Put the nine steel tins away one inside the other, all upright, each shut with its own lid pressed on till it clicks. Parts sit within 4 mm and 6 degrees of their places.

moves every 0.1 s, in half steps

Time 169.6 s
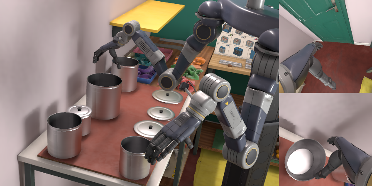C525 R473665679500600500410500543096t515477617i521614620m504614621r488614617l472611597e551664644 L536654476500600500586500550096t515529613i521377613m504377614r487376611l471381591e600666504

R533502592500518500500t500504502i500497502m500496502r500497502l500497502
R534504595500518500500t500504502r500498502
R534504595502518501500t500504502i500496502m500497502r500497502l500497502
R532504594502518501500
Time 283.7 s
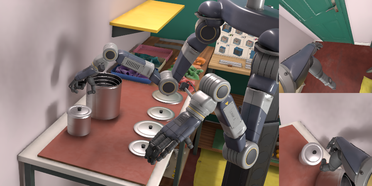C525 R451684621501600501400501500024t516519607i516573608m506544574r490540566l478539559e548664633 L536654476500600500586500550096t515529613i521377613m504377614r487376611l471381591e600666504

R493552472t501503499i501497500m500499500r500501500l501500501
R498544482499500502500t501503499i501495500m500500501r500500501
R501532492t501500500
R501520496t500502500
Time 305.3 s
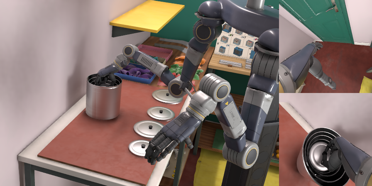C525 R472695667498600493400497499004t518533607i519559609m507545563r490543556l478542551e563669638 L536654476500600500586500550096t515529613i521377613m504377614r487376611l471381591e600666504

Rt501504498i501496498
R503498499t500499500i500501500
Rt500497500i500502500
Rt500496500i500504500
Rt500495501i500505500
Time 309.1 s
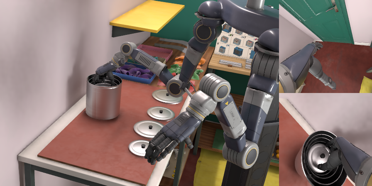C525 R470692667500600500400500499051t515502625i515592626m507543574r490540566l479539559e561668638 L536654476500600500586500550096t515529613i521377613m504377614r487376611l471381591e600666504

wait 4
R501500498
hold
R498500499i501501499
hold
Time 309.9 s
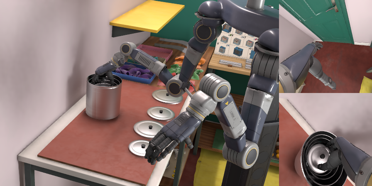C525 R470692667500600500400500499050t515502625i515590626m507543574r490540566l479539559e561668638 L536654476500600500586500550096t515529613i521377613m504377614r487376611l471381591e600666504

Ri501503499
R501500498i500504500
hold
R501500498
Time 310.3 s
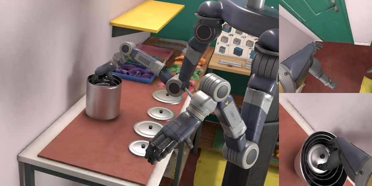C525 R470692667500600500400500499050t515502625i516591625m507543574r490540566l479539559e561668638 L536654476500600500586500550096t515529613i521377613m504377614r487376611l471381591e600666504

Ri499504500
Ri499504499
hold
Ri500504499
hold
R504498499
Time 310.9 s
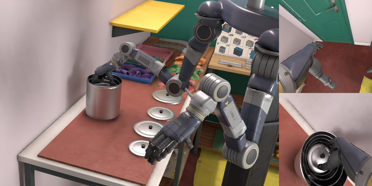C525 R469692667500600500400500499051t515502625i515592625m507543574r490540566l479539559e560668638 L536654476500600500586500550096t515529613i521377613m504377614r487376611l471381591e600666504

R509496499t500502500i500499499
R513492500i500497500
R513488500t500508500i500489501m500500499r500500499l500500499
R509480499t500517500i501482500m500500497r500500497l500500497
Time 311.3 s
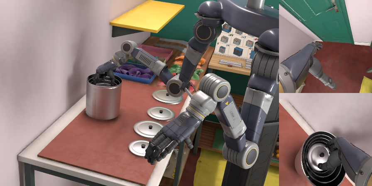C525 R471689667500600500400500499043t515507625i515586626m507544574r490540565l479539559e561668638 L536654476500600500586500550096t515529613i521377613m504377614r487376611l471381591e600666504

R505470498t500501498i500496493m499500500r500500501l500500501
R503458499t500499493i500503494m500500501
R505452498t500499499i500503500m500500501r500500501l500500501
R510450491t499496499i499504498m500500501r500500501l500500501e484492515
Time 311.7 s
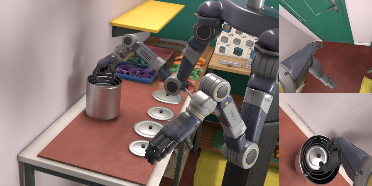C525 R472680667500600500400500499037t515511622i515583622m506544574r490540566l479539559e558667640 L536654476500600500586500550096t515529613i521377613m504377614r487376611l471381591e600666504

R512452485t500499497i500501499
R512460483t500505496i500495498m500500499r500500499l500500499
R513472481t501515497i501487499m500500497r500500497l501500497
R508484488t500499500i500501500m500500501r500500499l501500500
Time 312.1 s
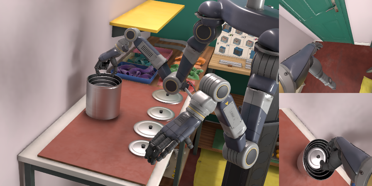C525 R474672664500600500400500499026t516518619i516576619m506544572r490540564l479539558e557667641 L536654476500600500586500550096t515529613i521377613m504377614r487376611l471381591e600666504

Rt500499500i500500499m500500499r500500499l500500499
R503500499t500501499i500499499m500500497r500500497l500500498
Rt500504499i500496499m500500497r500500497
Rt500502500i500498500m500500497r500500497l501501497
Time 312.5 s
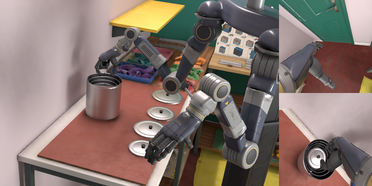C525 R474672664500600500400500499027t516518618i515576618m506543570r490540562l479539556e557666641 L536654476500600500586500550096t515529613i521377613m504377614r487376611l471381591e600666504

Rt498491499i499509500m500500504r500500502l500500502
Rt496491499i500510500m500500505r500500502l500500502
Rt499488502i501513504m500501513
Rt502486506i504516506m499514536r500500502l500500501
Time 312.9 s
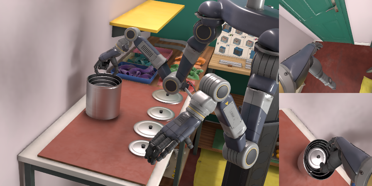C525 R474672664500600500400500499045t513506619i516589621m506543580r490540564l479539558e557666641 L536654476500600500586500550096t515529613i521377613m504377614r487376611l471381591e600666504

Rt503483505i506516505m499537547l500500501
Rt502486502i506512501m500558538r500500502l500500502
Ri505506500m501543517
Rt500496500i503503500m501526502
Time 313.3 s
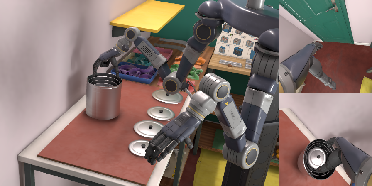C525 R474672664500600500400500499096t516490623i523605624m506597626r490540566l479539560e557666641 L536654476500600500586500550096t515529613i521377613m504377614r487376611l471381591e600666504

Rt499497499m501512499
Rt500498500
hold
R507500492t500502501i500498500m500499500
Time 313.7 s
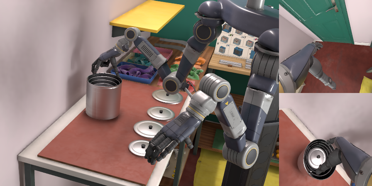C525 R474672663500600500400500499096t515488623i524606624m506606625r490540566l479539560e557666641 L536654476500600500586500550096t515529613i521377613m504377614r487376611l471381591e600666504

R513500481502498501500
R520500469t500504501i500497501
R526502456500496500500t500507502i500496502m500496501r500500499l500500499
R536504441500494500500t500502501i500494501r500500501l501500500
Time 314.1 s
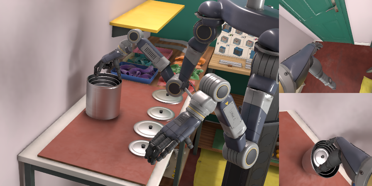C525 R478672656500600501400500497094t515493625i524602626m506603625r490540566l479539559e560668638 L536654476500600500586500550096t515529613i521377613m504377614r487376611l471381591e600666504

R548506426500492500500t500505500i500495500m500495500r500500501
R554508415500490500500t500510500i500493499m500489500r500500501
R554510413498490499500m500489500
R554514415498490499500m500488500
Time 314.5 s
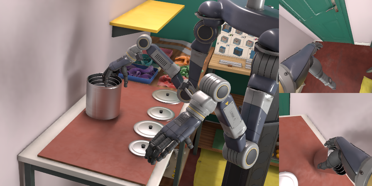C525 R489674638500600501401500490073t516503626i523592626m506591626r490540567l479539560e572671632 L536654476500600500586500551096t515529613i521377613m504377614r487376611l471381591e600666504

R553522417500488500500t499504499i500493499m500495500
R554530420500488500500t500508499i500489500m500490500
R553538423500490500500t500509500i500489500m500495500
R552546427500490500500t500509500i500490500m500490500
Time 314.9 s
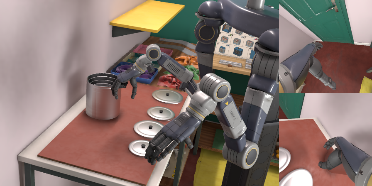C525 R499680623500600501402500483057t515510625i523582626m506583626r490540567l479539560e588672627 L536654476500600500586500550096t515529613i521377613m504377614r487376611l471381591e600666504

R551550429500488500500t500503500i500495500m500494500
R550552431500488500500t500509500i500495500m500495500
R552552432500490500500t500503500i500495500m500494500
R554552432498490499500t500510500i500495500m500494500
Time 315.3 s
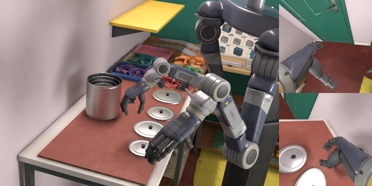C525 R511692606500600501404500474041t515518625i523574626m506574626r490540567l479539560e606668626 L536654476500600500586500550096t515529613i521377613m504377614r487376611l471381591e600666504

R555554435498488499500t500504500i500495500m500494500e559476500
R552560438500488500500t500505500i500495500m500494500
R547566440500492500500t500502499i500499499m500498499r500500499
R539566450500494500500t500509498i500496499m500496498r500500498l500500499
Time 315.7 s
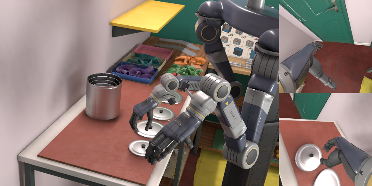C525 R521705593500600501406501466030t515524624i523569625m506568625r490540566l479539560e618663627 L536654476500600500586500550096t515529613i521377613m504377614r487376611l471381591e600666504

R527560465t500503500i500498500m500499500r500500499l499500500
R517550476499498502500t500504499i500498500m500498500
R512538485t501508498i500496499m500495499r500501498l500500498
R507524492t500499500i501500500m500501500r500500501l501500500
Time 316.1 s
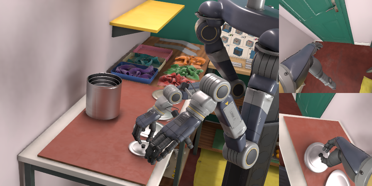C525 R524715588500600501406500465018t516532623i523566624m506564624r490541564l479539558e621661627 L536654476500600500586500550096t515529613i521377613m504377614r487376611l471381591e600666504

R503510497500500500500i500501501m500502501
R503502499i500502501l500500501
hold
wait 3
R500502500
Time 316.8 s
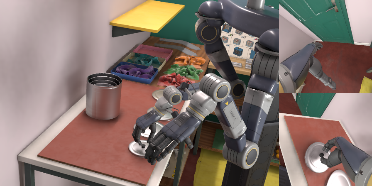C525 R524716588500600500406500465025t515527624i524567625m506567626r490540566l479539559e621661627 L536654476500600500586500550096t515529613i521377613m504377614r487376611l471381591e600666504

hold
hold
R503502499
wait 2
R503506499
R504510499
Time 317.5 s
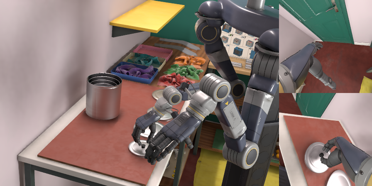C525 R524716588500600500406500465025t515527624i524567625m506567626r490540566l479539559e621661627 L536654476500600500586500550096t515529613i521377613m504377614r487376611l471381591e600666504

R504510499
R503510497
R503512499
R503512499
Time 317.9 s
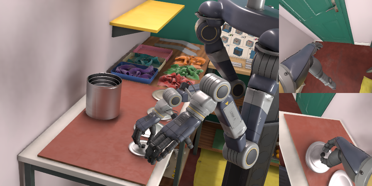C525 R524718588500600500406500465025t515527624i524567625m506567626r490540566l479539559e621661627 L536654476500600500586500550096t515529613i521377613m504377614r487376611l471381591e600666504

R503510499
R503508499
R503506499
R503504499
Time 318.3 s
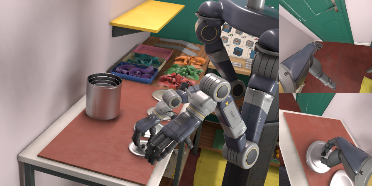C525 R524720588500600500406500465025t515527624i524567625m506567626r490540566l479539559e621661627 L536654476500600500586500550096t515529613i521377613m504377614r487376611l471381591e600666504

hold
Rt500503501i500496500m500495500
R503502499t500504500i500495500
Rt500505500i500495500m500494500
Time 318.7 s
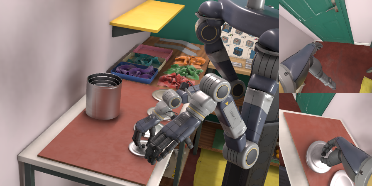C525 R524720588500600500406500465020t515528625i524563625m506563626r490540566l479539559e621661627 L536654476500600500586500550096t515529613i521377613m504377614r487376611l471381591e600666504

Rt500506500i500495500m500494500
Ri500495500m500494500
Rt500505500i500494500m500499500
Rt500503499i500499500m500498499
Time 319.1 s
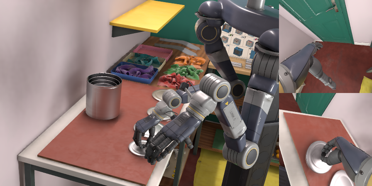C525 R524720588500600500406500465013t515531625i524560626m506560626r490540566l479539559e621661627 L536654476500600500586500550096t515529613i521377613m504377614r487376611l471381591e600666504

Rt500508498i499498499m500496498r500500498l500500499
R503504499t501512496i499496498m500494497r500500497l500500497
Ri499495498l501500497
Ri499494498m500493497r500500497
Rt501511497r500500497l501501498
R503502499l500500498
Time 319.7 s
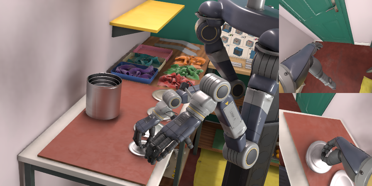C525 R524720588500600500406500465011t515533624i524560625m507559625r490540562l479540556e620661627 L536654476500600500586500550096t515529613i521377613m504377614r487376611l471381591e600666504

Rr500500497l500500498
R503500499l500500498
R503498499r500501497l500501498
R503496499
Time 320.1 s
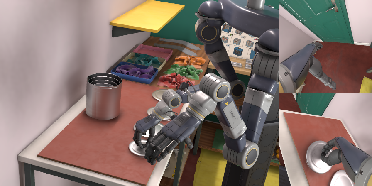C525 R524720588500600500406500465011t515533624i524560625m507559625r490540559l479540553e621661627 L536654476500600500586500550096t515529613i521377613m504377614r487376611l471381591e600666504

R503494499
R503494499m499494498r500501498l500501498
R503494499
R503492499
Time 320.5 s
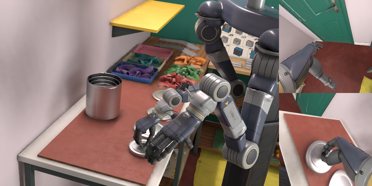C525 R524719588500600500406500465011t515533624i524559625m506559626r490541557l479541551e621661627 L536654476500600500586500550096t515529613i521377613m504377614r487376611l471381591e600666504

R503492499r499501499
R503492499
R501494498
hold
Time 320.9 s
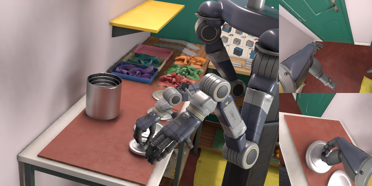C525 R524717588500600500406500465011t515533624i524560625m506559626r490542556l478541551e621661627 L536654476500600500586500550096t515529613i521377613m504377614r487376611l471381591e600666504

hold
hold
R502494501
R501488503
R501480504500502500500
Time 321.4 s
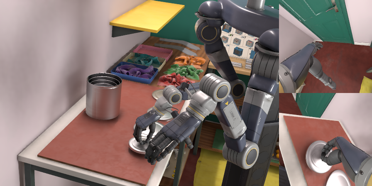C525 R524715588500600501406500465011t515533624i524560625m506559626r490542556l478541551e621661627 L536654476500600500586500550096t515529613i521377613m504377614r487376611l471381591e600666504

R499472504
R497462508500504500500
R494454511500504500500e491506490
R489446517500504500500
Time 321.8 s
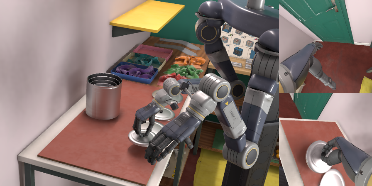C525 R522706591500600500405500468011t515533624i524560625m506559626r490542556l478541551e620661627 L536654476500600500586500550096t515529613i521377613m504377614r487376611l471381591e600666504

R486440522500506500500
R482442527501506498500
R478446532501506498500
R476450538502506501500
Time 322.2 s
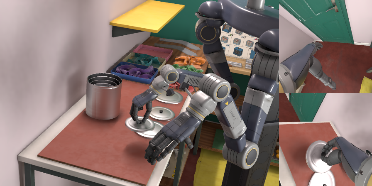C525 R518693597501600500404501472011t515533624i524560625m506559626r490542556l478541551e615664626 L536654476500600500586500550096t515529613i521377613m504377614r487376611l471381591e600666504

R474454542502506501500
R472456543500506500500
R471458545500506500500
R470462547500506500500
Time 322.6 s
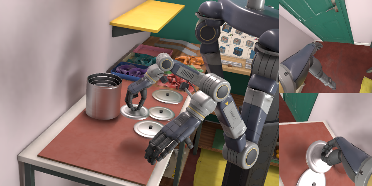C525 R511683607500600501403500477011t515533624i524560625m506559626r490542556l478541551e605669625 L536654476500600500586500550096t515529613i521377613m504377614r487376611l471381591e600666504

R470466549500506500500
R470468549501506498500
R469470551503506499500
R468472554502506501500
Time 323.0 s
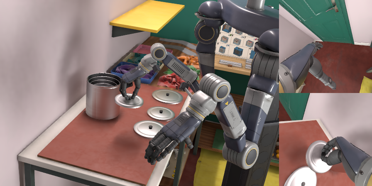C525 R504676619501600501402501481011t515533624i524560625m506559626r490542556l478541551e591672627 L536654476500600500586500550096t515529613i521377613m504377614r487376611l471381591e600666504

R465476556500506500500
R465482556500506500500
R466486554500506500500
R465490556500508500500
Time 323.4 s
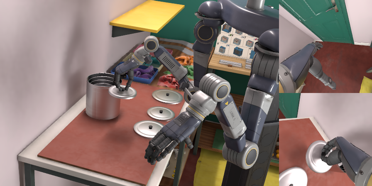C525 R495673631501600501401502486011t515533624i524559625m506559626r490542556l478541551e579672630 L536654476500600500586500550096t515529613i521377613m504377614r487376611l471381591e600666504

R465494557502508501500
R465498557502508501500
R465498557500508500500
R465498557500508500500
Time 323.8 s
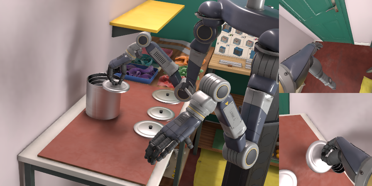C525 R487672644502600501400502492011t515533624i524560625m506559626r490542556l478541551e569671634 L536654476500600500586500550096t515529613i521377613m504377614r487376611l471381591e600666504

R463498557502508501500
R463500557501508503500
R465500557501508503500e466486530
R465502557502506501500
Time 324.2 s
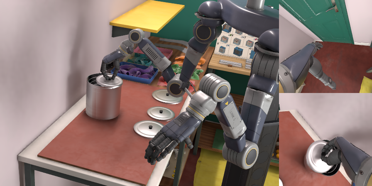C525 R479672656502600501400502497011t515533624i524560625m506559626r490542556l478541551e561668639 L536654476500600500586500550096t515529613i521377613m504377614r487376611l471381591e600666504

R465506556500504500500
R471518545
R480528533502502501500
R491530520
